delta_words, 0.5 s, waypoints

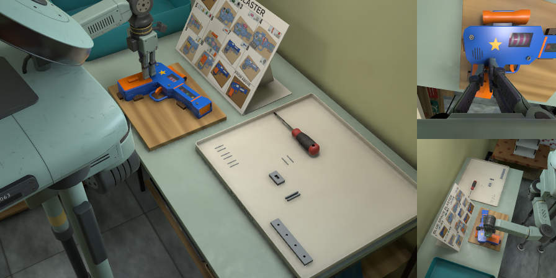R -216 925 1228, -1 100 0, 66 1 -75, 8. Base. Camera 1004, -2 71 71, 100 3 0

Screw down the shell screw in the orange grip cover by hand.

R right 2 near 6 cw 65 close 8
